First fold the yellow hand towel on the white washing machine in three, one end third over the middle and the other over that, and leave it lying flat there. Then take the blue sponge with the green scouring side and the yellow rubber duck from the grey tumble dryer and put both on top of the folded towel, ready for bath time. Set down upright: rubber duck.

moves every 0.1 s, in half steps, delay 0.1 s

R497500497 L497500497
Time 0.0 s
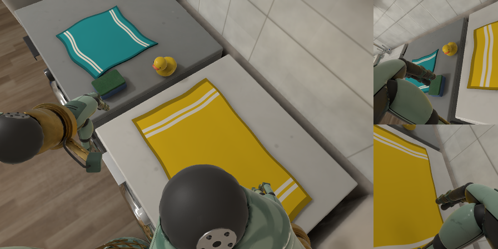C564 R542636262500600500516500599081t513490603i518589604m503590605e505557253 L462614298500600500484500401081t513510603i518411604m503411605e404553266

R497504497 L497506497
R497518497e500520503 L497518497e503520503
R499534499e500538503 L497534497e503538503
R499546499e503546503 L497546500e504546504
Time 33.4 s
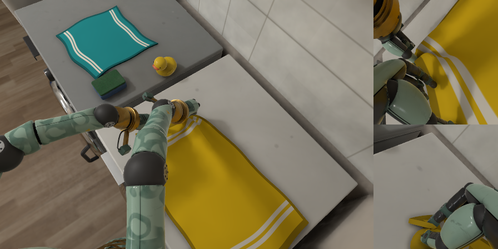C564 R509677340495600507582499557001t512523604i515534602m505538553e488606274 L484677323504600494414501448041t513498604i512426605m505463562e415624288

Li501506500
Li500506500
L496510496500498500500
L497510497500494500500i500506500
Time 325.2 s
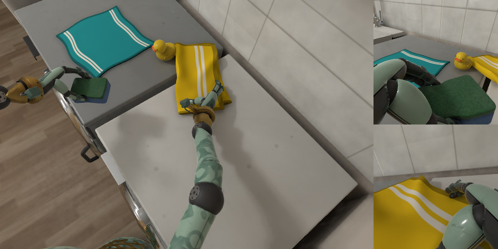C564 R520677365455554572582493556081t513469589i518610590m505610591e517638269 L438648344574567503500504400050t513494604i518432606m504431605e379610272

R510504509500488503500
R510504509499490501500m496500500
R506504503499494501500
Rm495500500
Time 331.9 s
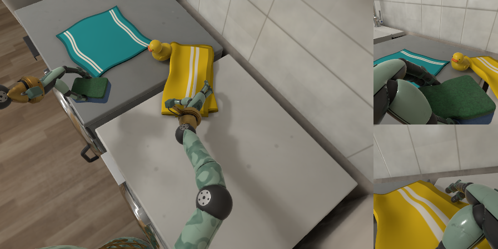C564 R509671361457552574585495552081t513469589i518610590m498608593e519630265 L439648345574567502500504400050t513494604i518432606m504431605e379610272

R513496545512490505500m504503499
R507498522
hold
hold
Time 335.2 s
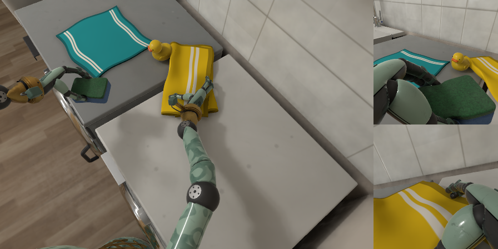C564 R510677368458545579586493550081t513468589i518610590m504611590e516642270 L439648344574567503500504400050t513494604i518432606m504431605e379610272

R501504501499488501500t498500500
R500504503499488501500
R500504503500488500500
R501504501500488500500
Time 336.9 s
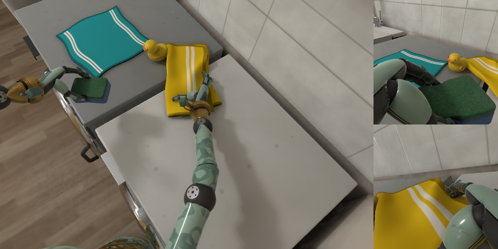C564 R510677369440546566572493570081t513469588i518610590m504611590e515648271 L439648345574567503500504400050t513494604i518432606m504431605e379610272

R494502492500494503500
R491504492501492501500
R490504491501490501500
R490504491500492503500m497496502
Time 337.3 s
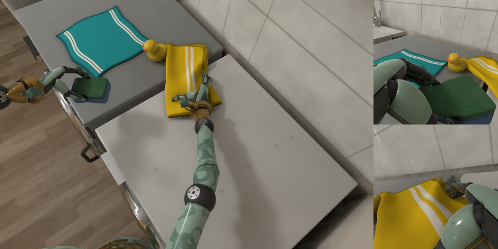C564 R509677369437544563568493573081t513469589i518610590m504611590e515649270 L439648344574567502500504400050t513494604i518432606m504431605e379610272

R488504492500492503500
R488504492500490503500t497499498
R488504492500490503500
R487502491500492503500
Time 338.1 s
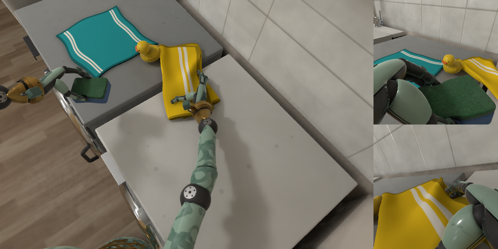C564 R507677368430542558561493579081t513469589i518610590m504610591e513652271 L439648344574567503500504400050t513494604i518432606m504431605e379610272

hold
Rm497497502
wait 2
R490502491499496501500t497498498
R484502488499492501500
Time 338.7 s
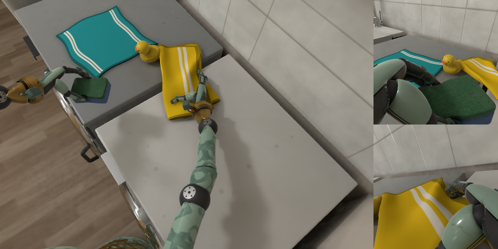C564 R506677368430542558561493579081t513469589i518610590m503610591e513652271 L439648344574567503500504400050t513494604i518432606m504431605e379610272

R480502487500490503500m497497501
R480502487500490503500
R480502487499490501500t498498499
R478502485499490501500
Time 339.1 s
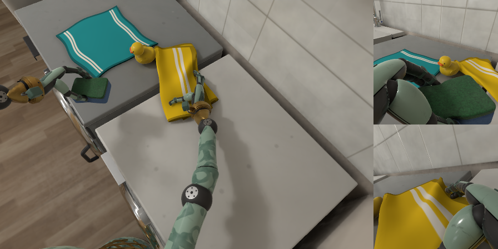C564 R504677367426542553556493583081t512469588i518610590m503611591e513652271 L439648345574567502500504400050t513494604i518432606m504431605e379610272

R482502487499492501500
Rt499498498
hold
Rt499497498
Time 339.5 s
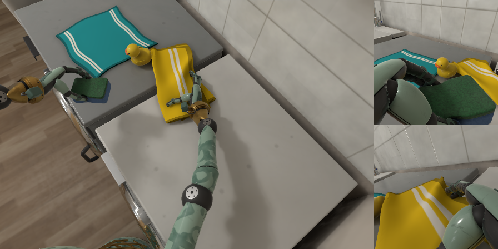C564 R502677366424542550553494585081t512469589i518610590m503611591e513652271 L439648345574567503500504400050t513494604i518432606m504431605e379610272

hold
R492502490499496501500m498498502
R487502488499494501500
R482504487500492500500
R482502487501492501500
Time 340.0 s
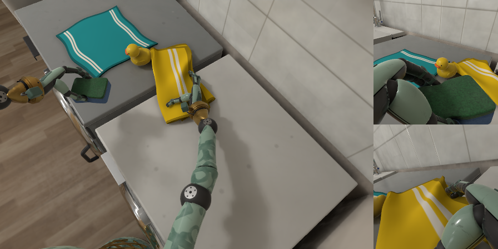C564 R500677366423542548551494586081t513469589i518610590m503612591e513652271 L439648345574567503500504400050t513494604i518432606m504431605e379610272

R482502487500492503500m497496502
R482502487499492501500t498498497
R482502487499492501500
R484502485500492503500
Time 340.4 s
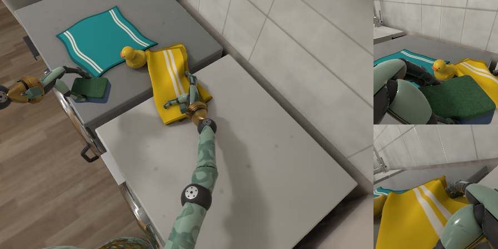C564 R498677365420541544546493589081t513468589i518610590m503611591e513652271 L439648345574567502500504400050t513494604i518432606m504431605e379610272

R487502488t499499498
hold
hold
hold
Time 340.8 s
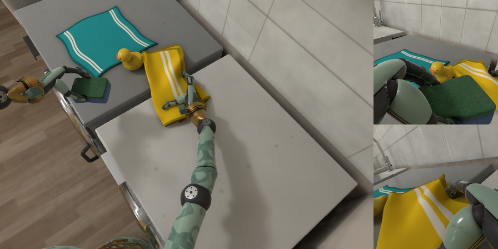C564 R496677364419540542544493590081t513469588i518610590m503611591e513652271 L439648344574567503500504400050t513494604i518432606m504431605e379610272

R494502489t499498499
R489504485500496500500
R485502481500494500500
R482502481499494501500t498499499
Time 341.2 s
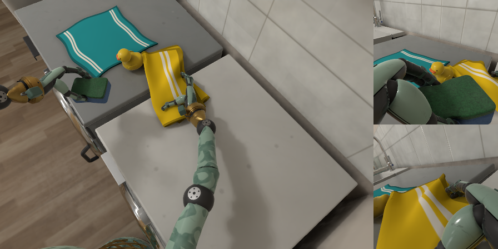C564 R495677363418540541542493590081t514468589i518610590m503611591e514652270 L439648345574567502500504400050t513494604i518432606m504431605e379610272

R482502478499494501500
R482502478497494500500
R482502481497494500500
R482502481499492501500t498499499
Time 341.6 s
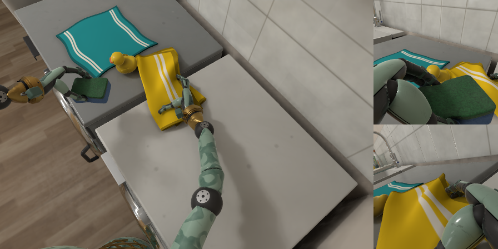C564 R492677360417541538538494592081t513468589i518610590m503611591e519649268 L439648345574567502500504400050t513494604i518432606m504431605e379610272

R482502481t498499499
R488502486499496501500
Rm498497501
hold
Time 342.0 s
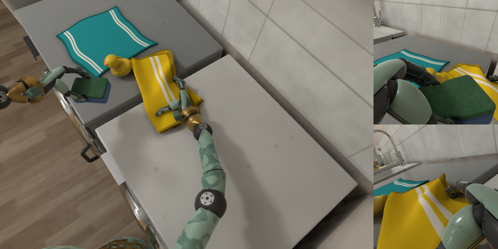C564 R490677358416541535536494593081t513469589i518610590m504610591e521649267 L439648345574567502500504400050t513494604i518432606m504431605e379610272

hold
R494504492500498500500
R491504489500494500500
R488504486500490500500
R488502486499490501500m497498502
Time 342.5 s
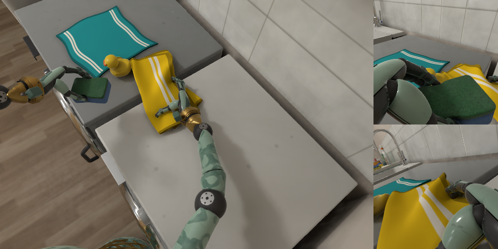C564 R489677357414541532532493594081t513469589i518610590m504610590e521649267 L439648344574567502500504400050t513494604i518432606m504431605e379610272

R488502486499490501500
R485504487500490500500
R487504488500492500500
hold
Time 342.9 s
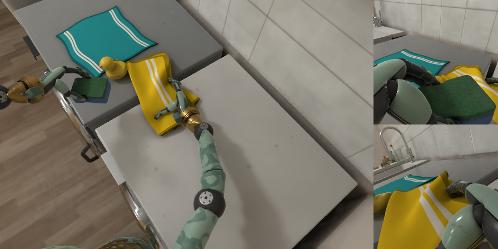C564 R487677355413540527527493596081t513469589i518610590m503611591e520649268 L439648344574567502500504400050t513494604i518432606m504431605e379610272

hold
Rm498497502
Rt498498498
R495502493499504499500
R495502493497512497500
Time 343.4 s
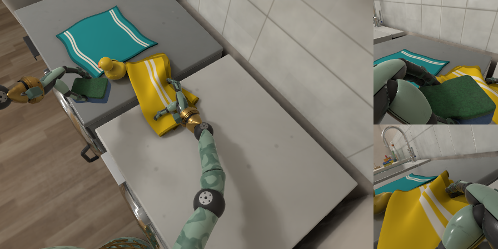C564 R487677355413541528527493596081t513469589i518610590m504611591e521649267 L439648345574567502500504400050t513494604i518432606m504431605e379610272

R495504493497518497500t497498498
R497502494498522496500
R501502493497522494500
R502504491494522495500
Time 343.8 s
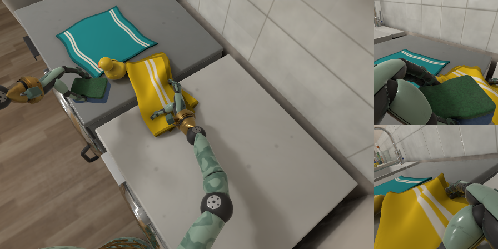C564 R486677355418544538539493592081t512469588i518610590m504610592e524647265 L438648344574567503500504400050t513494604i518432606m504431605e379610272

R502504489495522493500t498498499m496499500
R504504484494520492500
R507506477492518490500m495499500
R510506471490516488500m495499500
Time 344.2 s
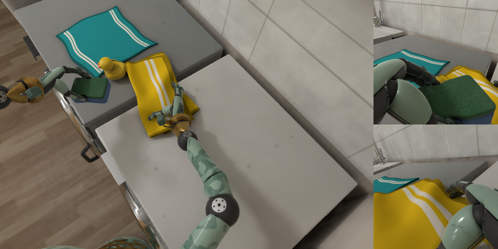C564 R488677353429551548553494584081t513469589i518610590m505610591e527641263 L439648345574567502500504400050t513494604i518432606m504431605e379610272

R515508465488516486500t498498498
R518508462488514486500
R518508460487512485500
R519508458485510487500m494498501
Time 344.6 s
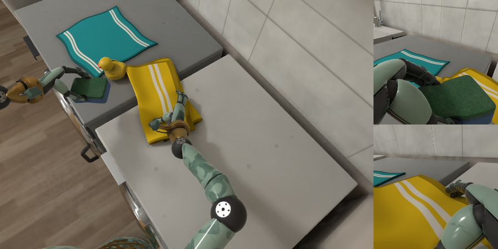C564 R491678345440562551561494579081t514468589i518610590m505611590e528632260 L438648344575567502500504400050t513494604i518432606m504431605e379610272

R519508455485510487500
R519506452485508487500t496498498
R521506454484508485500m494496502
R521506454482508487500t495498498m494496502
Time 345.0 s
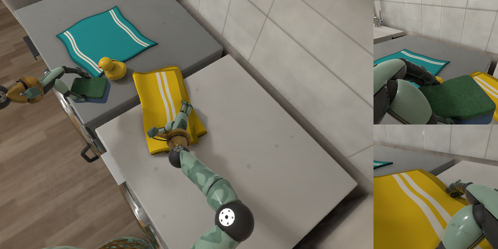C564 R495678336451573548565494576081t514469589i518610590m504612590e528624256 L438648345574567502500504400050t513494604i518432606m504431605e379610272

R519504452484508488500
R518502454485506487500
R518502454484506488500m495496502
R518502454484508488500m496496503
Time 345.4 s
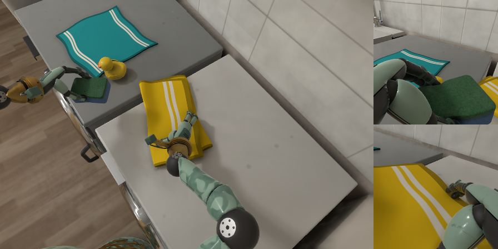C564 R499678328460581542567494574081t512469589i518610590m502611590e528618252 L438648345574567502500504400050t513494604i518432606m504431605e379610272

R518500454484506488500
R518498454484506488500
R518498454485506489500t499498498m498496502
R518498457485506489500t502499499
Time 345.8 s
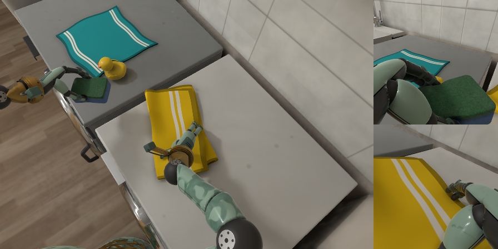C564 R503678319470589535570496571081t510469589i518610590m501610592e526612247 L439648345574567502500504400050t513494604i518432606m504431605e379610272

R517496458485506489500t503499500m499498501
R515494457485506489500m500499500
R515494457484506488500t501500500
R514494458484504488500m501500500
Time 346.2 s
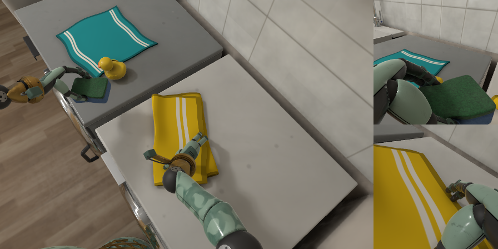C564 R507677309479594526573497569081t513468589i518610590m500608592e524607242 L439648345574567502500504400050t513494604i518432606m504431605e379610272

R510496468490504491500m502502499
R505500483496502496500m503503499
hold
hold
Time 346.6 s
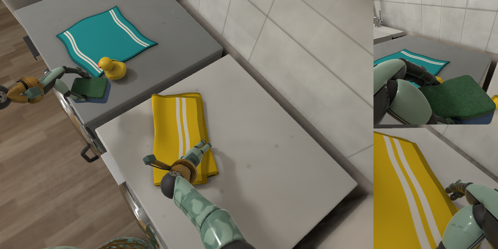C564 R509676304484597521574497567081t513469588i518610590m503610591e523604239 L439648344574567502500504400050t513494604i518432606m504431605e379610272

hold
R487506499
R477510498501500499500
R483508498
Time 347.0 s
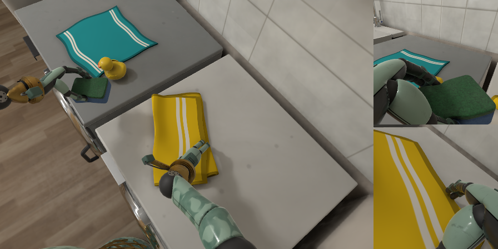C564 R507677304485597521574497567081t513469588i518610590m504611591e521604241 L439648345574567503500504400050t513494604i518432606m504431605e379610272

hold
R499500499
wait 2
Rm500499500
R500500500
R499498501
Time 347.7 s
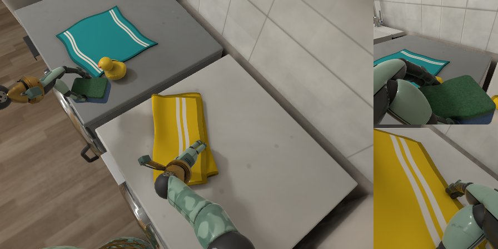C564 R506678304485597521574497567081t513469588i518610590m504611591e521604242 L439648345574567502500504400050t513494604i518432606m504431605e379610272

R499498501
hold
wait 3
R500502497
R500504497
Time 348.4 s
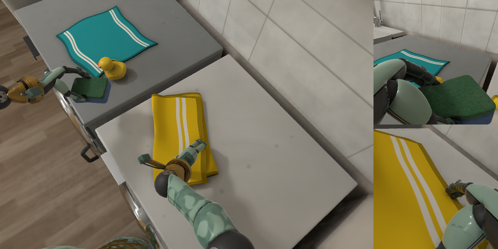C564 R506678305485597521574497567081t513469588i518610590m503610591e521604242 L439648345574567502500504400050t513494604i518432606m504431605e379610272

R500506497
R500506497m500501500
R500506497
R500506497
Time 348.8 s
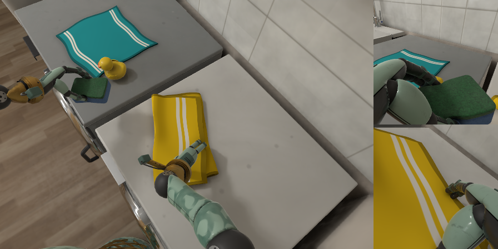C564 R506678305485597521574497567081t513469588i518610590m504611591e521604243 L439648345574567503500504400050t513494604i518432606m504431605e379610272

hold
R500504500
Rm499499501
Rt500500501
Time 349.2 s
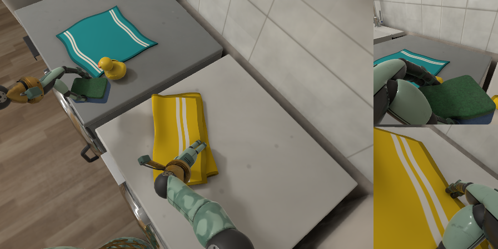C564 R506679305485597521574496567081t513469588i518610590m504612590e521604243 L439648344574567503500504400050t513494604i518432606m504431605e379610273

hold
hold
R504504490
R509506478t500501500m499498501
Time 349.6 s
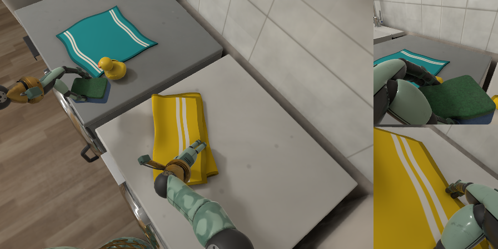C564 R506679304485597521574496567081t513468589i518610590m504612590e521604243 L438648345574567502500504400050t513494604i518432606m504431605e379610273

R514506470499500501500
R515504465
R515506465m498497502
R514506467499500501500t498501500
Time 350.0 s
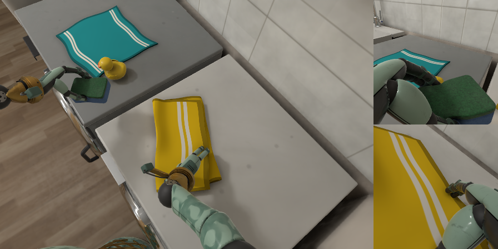C564 R508679298485597521574496568081t514469589i518610590m505612590e525604238 L438648345574567502500504400050t513494604i518432606m504431605e379610272

R514506467m497496502
R514506467499500501500t497501501m497496503
R512506475
R506506487499500501500m497496503
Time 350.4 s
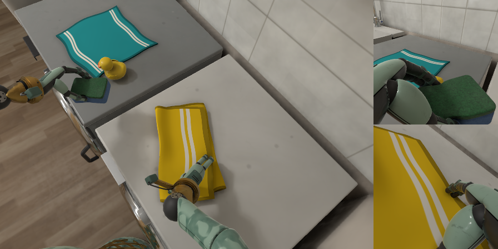C564 R511679293485596521573496568081t513469589i518610590m505612590e528605232 L438648344574567502500504400050t513494604i518432606m504431605e379610272

Rm496495503
hold
R501500499500500500500
R503488497499500501500t497500501
R503472494m497495503
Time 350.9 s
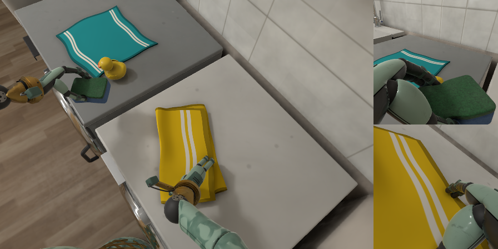C564 R511678293485597521573496568081t513469589i518610590m503611591e527604231 L438648345574567502500504400050t513494604i518432606m504431605e379610273

R504448496t499500500e515506465
R506426497t502500499m501501500e555546464
R513418495497496503500t501500499m502503498e567568472
R522420493496492504500t502500500m503504498e553564481
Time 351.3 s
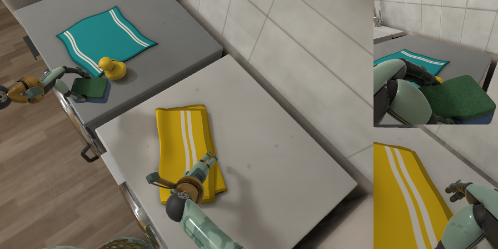C564 R512668292484597521573497568081t511469589i518610590m501607593e533607224 L439648344574567502500504400050t513494604i518432606m504431605e379610272

R520442493496492504500t501500500e528540490
R510476495
hold
hold
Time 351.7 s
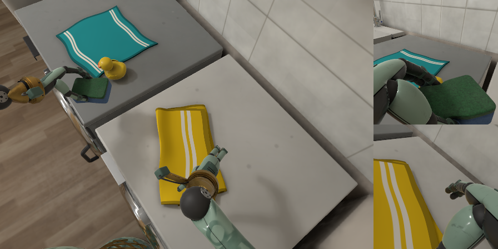C564 R516656291480597517570501572081t513469589i518610590m504611591e540617220 L439648345574567502500504400050t513494604i518432606m504431605e379610272

hold
hold
R528492520504502493500e506512517 L536504473500512500500
R557486544506504487500e511522529 L573508450500522500500
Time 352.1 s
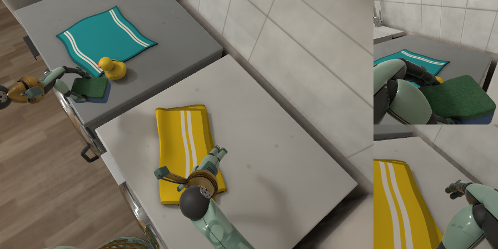C564 R515656291481597517570501572081t513469589i518610590m504611591e540617220 L439648345574567503500504400050t513494604i518432606m504431605e379610272

R572486552506504487500e511526532 L588510442500526500500
R574484549508504485500e508524529 L588508442500528500500
R575484542508504485500e505516521 L587508441500528500500
R577486535508504485500e501508517 L584508441500528500500
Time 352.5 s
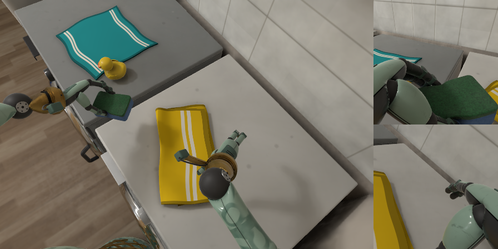C564 R530653302490597522571492570081t513469589i518610590m504611591e542622226 L457650333573567489482504402050t513494604i518432606m504431605e384609274

R581486528508506483500e501506511 L582506440500528497500
R583486522508506483500 L584508441500528497500
R584488517506506484500 L584508441500528500500
R587488515506506484500 L584508441500528500500
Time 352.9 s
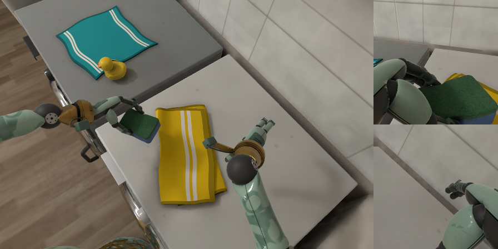C564 R548650309501596526572481567081t513469589i518610590m504611591e543624228 L476652320570567474462504408050t513494604i518432606m504431605e393611277

R587488512506506484500 L585510442499528499500
R580488511508506485500 L584516444499526499500
R547492505 L577530446501524499500
R514496499503502494500 L567546450501520499500
